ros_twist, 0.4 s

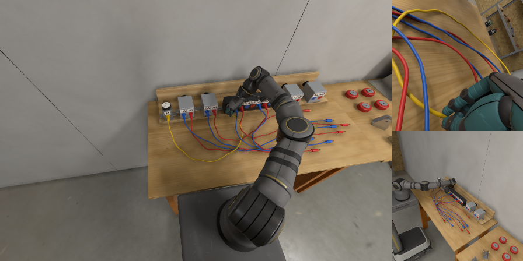R 539 -111 908, 20 0 -98, -40 91 -8, 0, tips 15 36 103, 22 47 107, 6 47 106. Base. Head -9 55. Camera 8 147 1553, 57 -9 -82, -15 -99 0

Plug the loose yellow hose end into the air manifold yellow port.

twist: {linear: {x: -0.007, y: 0.006, z: 0.011}, angular: {x: 0.00, y: 0.00, z: 0.00}}
gripper: {position: 0.025}
thumb: {thumb_x: -0.004, thumb_y: -0.036, thumb_z: 0.004}
index: {index_x: 0.002, index_y: 0.027, index_z: -0.002}
middle: {middle_x: -0.002, middle_y: 0.027, middle_z: 0.001}
cmd_vel: {linear: {x: 0.001, y: 0.000}, angular: {z: 0.001}}
head: {pan: 0.00, tilt: 0.00}
